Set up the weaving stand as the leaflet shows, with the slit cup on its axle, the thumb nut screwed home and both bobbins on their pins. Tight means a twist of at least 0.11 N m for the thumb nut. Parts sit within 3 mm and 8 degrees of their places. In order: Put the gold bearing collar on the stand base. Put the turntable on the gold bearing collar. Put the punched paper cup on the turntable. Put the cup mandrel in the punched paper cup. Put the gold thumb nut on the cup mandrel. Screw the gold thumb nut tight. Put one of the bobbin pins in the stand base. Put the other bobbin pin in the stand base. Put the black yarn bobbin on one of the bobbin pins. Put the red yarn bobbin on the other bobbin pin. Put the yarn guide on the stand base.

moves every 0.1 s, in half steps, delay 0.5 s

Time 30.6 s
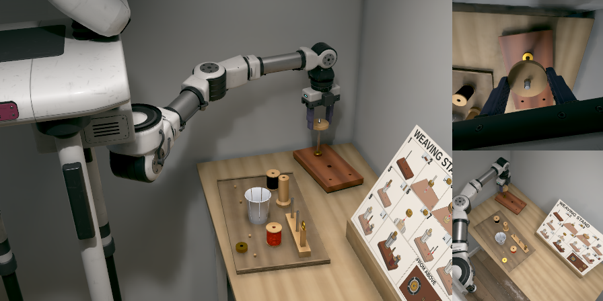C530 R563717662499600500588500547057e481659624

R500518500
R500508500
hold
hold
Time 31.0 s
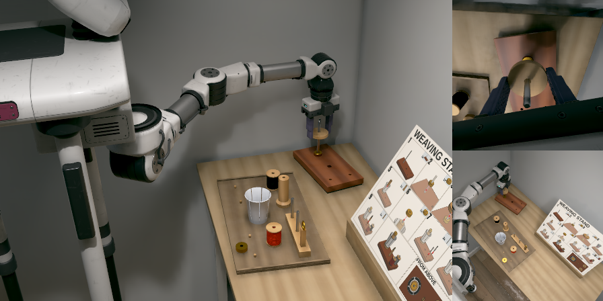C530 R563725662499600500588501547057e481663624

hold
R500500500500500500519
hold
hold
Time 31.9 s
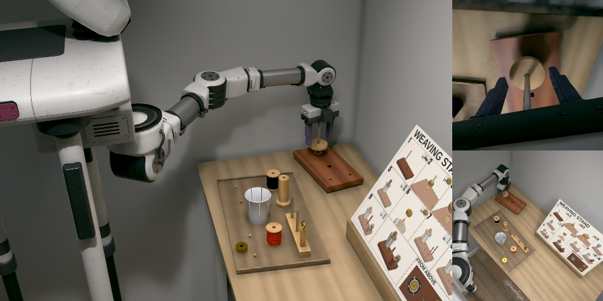C530 R563730662500600500588500547073e481665624

R501442498
R502420494
R495406486
R488414474498504499503
R470444450498508499500
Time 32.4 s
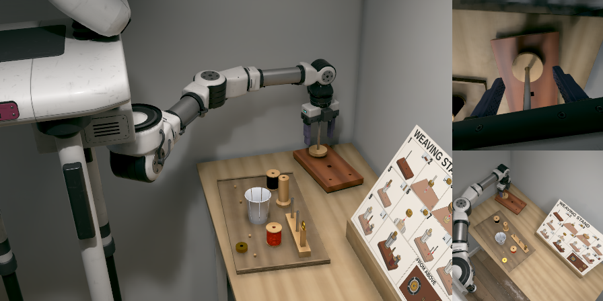C530 R563728662500600500588500547076e481665624

R454476425500514500505
R443496414500516500500
R443500412500516500500
R445502413498516501500
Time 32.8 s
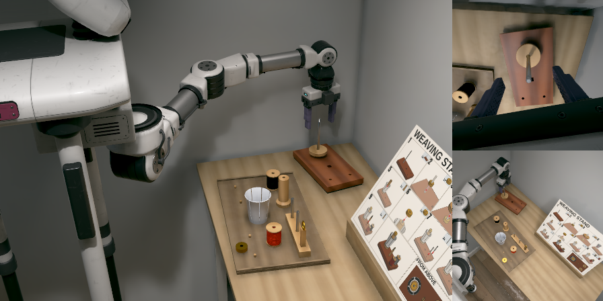C530 R562712659500600500588500547076e480657624

R445500413498516501505
R443500412498516501500
R443500412498516499500
R444502410498516499500
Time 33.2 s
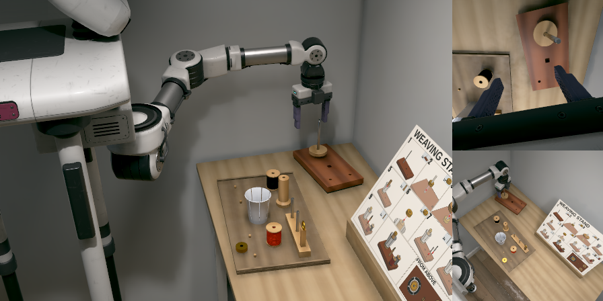C530 R553706645500600501592499538081e466651628

R446502411498516501504
R445502413499516502500
R443506412499516502500
R444514416498516499500
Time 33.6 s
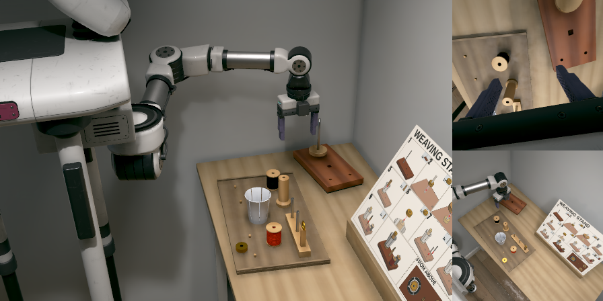C530 R541706627500600501596500527086e452649630

R447522421498514499500
R452530431498510501500
R459538439498508501505
R464544451
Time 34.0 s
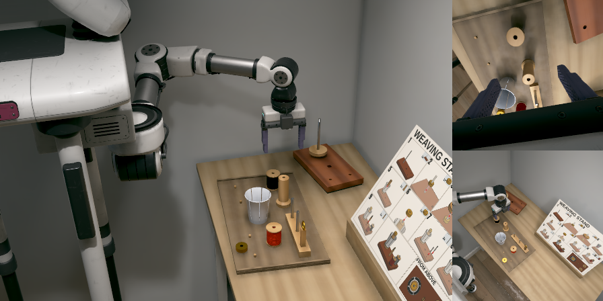C530 R530707609500600501599500516090e443647630

R468544458500504500500
R475534468500504500500
R485522477500504500497
R492510490
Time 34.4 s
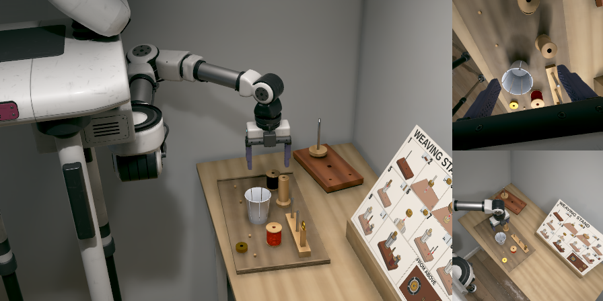C530 R519711593500600500600500507090e437647630

hold
hold
hold
hold
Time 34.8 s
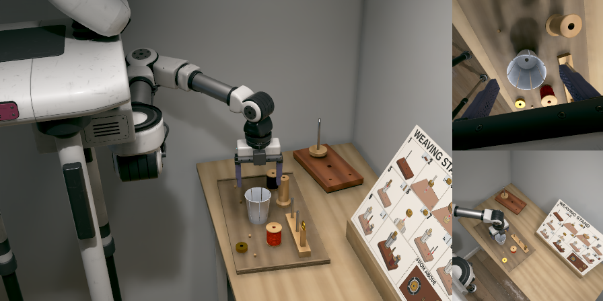C530 R513719585500600500600500504095e436650631

hold
R502510501
R502522499
R502534499
R501540498
R501536498
R501528498
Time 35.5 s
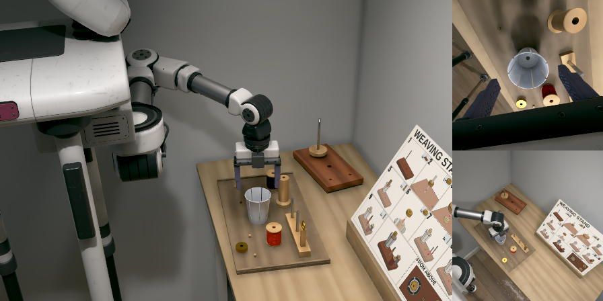C530 R512720584500600500600500503092e436650631

R500514500
hold
R500500500
hold
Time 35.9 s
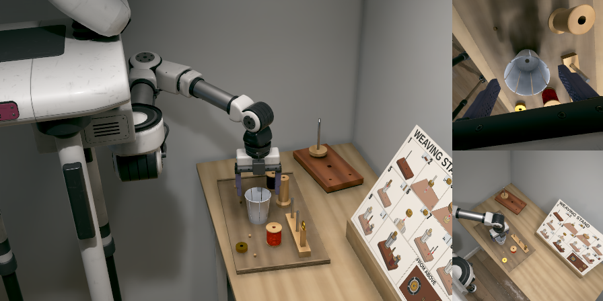C530 R513726584500600500600500504092e437653631

R500500500500500500497
R500500500
hold
hold
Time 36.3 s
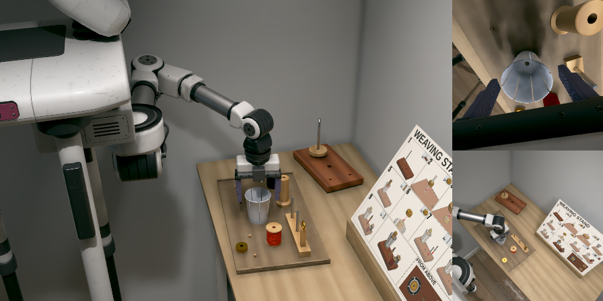C530 R513730584500600500600500504092e438655632

R500500500500500500497
hold
R500500500500500500497
hold
R500500500500500500497
hold
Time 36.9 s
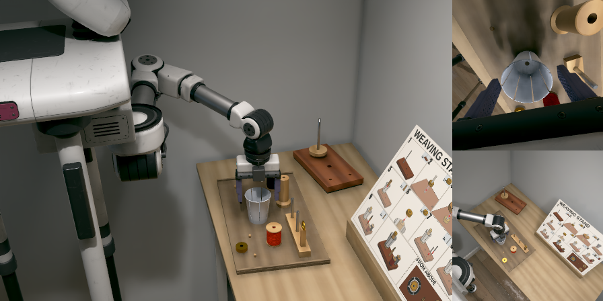C530 R513730584500600500600500503089e438655632

R500500500500500500497
hold
R500500500500500500497
hold
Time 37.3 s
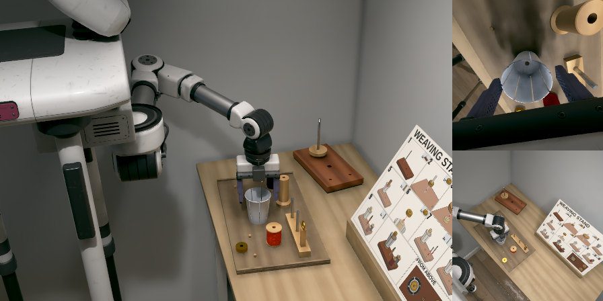C530 R513730584500600500600500504084e438655632

R500500500500500500497
hold
R500500500500500500497
hold
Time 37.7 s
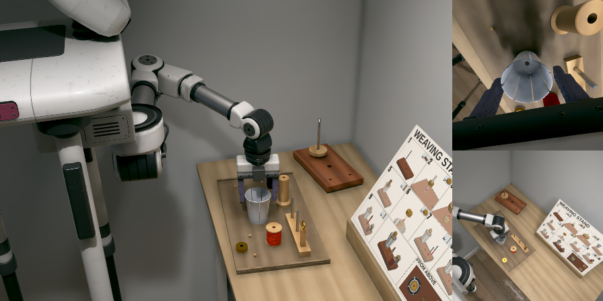C530 R513730584500600500600500504078e438655632

R500500500500500500497
hold
hold
hold
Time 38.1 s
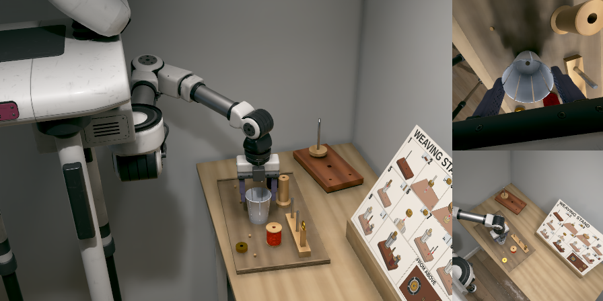C530 R513730584500600500600500504072e438655632

R500490500
R500474500
R500450500e490482497
R500430500
R500416500
R500412500
R501410502
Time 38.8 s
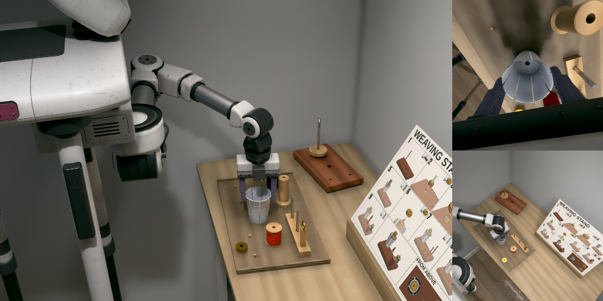C530 R513729584500600500600500504070e438655632

R506414510
R519426530499494502500
R532442550499488502500
R542464565498484499500
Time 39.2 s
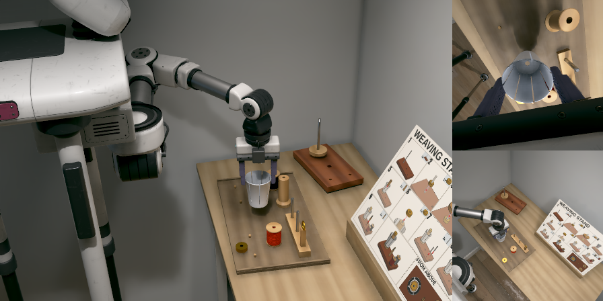C530 R513714584500600500600500504070e436649630

R549480573500484500500
R550488576500484500500
R550490574502484501500
R550490576502484499500
